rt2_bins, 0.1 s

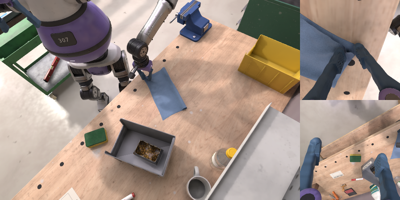R 375 31 421, 0 0 -100, 0 100 0, 100. L 361 402 18, 2 5 -100, -42 -91 -5, 18. Camera 896 475 783, -46 -7 -89, 6 99 -11

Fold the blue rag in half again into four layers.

0 128 128 128 128 128 128 0 128 128 128 128 128 128 220
